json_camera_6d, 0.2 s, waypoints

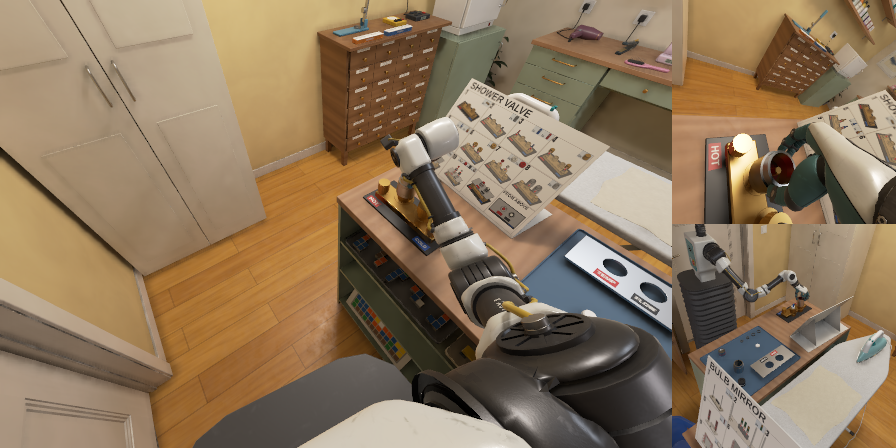R 214 -137 794, 2 63 77, 11 -77 63, 46, tips 15 15 125, 24 75 125, 6 77 126, -10 43 56, -22 42 51. Base. Head -25 50. Camera 643, 0 -63 -77
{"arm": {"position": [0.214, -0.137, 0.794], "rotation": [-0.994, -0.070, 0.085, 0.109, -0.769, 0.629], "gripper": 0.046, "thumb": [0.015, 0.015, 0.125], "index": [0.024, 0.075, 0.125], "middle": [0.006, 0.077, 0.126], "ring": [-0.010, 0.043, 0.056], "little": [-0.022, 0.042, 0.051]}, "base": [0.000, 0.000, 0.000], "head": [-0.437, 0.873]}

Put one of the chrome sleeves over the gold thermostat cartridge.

{"arm": {"position": [0.214, -0.124, 0.809], "rotation": [-0.994, -0.071, 0.085, 0.109, -0.769, 0.630], "gripper": 0.032, "thumb": [0.016, 0.034, 0.122], "index": [0.023, 0.066, 0.124], "middle": [0.006, 0.065, 0.123], "ring": [-0.010, 0.042, 0.056], "little": [-0.021, 0.041, 0.052]}, "base": [0.000, 0.000, 0.000], "head": [-0.435, 0.873]}
